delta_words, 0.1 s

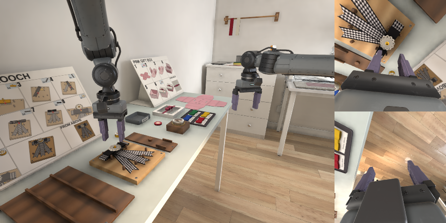R 354 270 796, 0 100 0, 98 0 17, 94. L -183 289 550, 0 100 0, -100 0 10, 46. Base. Camera 344, 0 34 94, 100 1 0

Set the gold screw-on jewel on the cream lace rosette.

R right 0 L left 9 away 30 ccw 8 close 2 B500500500
